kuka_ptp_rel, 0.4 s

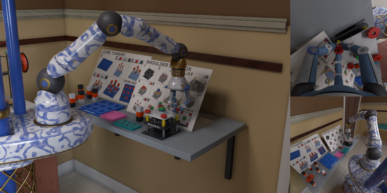R joints 36 42 34 84 -26 62 -141, 574 -130 113, 0 -1 -100, -81 59 0, 21, tips 0 -18 146, 15 10 145, -17 9 146. Torso joints 499. Base. Camera -137 -1352 583, 40 87 -28, 91 -41 0

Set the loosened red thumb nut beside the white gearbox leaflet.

PTP_REL {A1 3.60, A2 1.69, A3 6.19, A4 -0.54, A5 -4.32, A6 2.33, A7 -25.96}
GRIP(5.9)
SET_middle({middle_x 1.4, middle_y 0.6, middle_z -0.3})
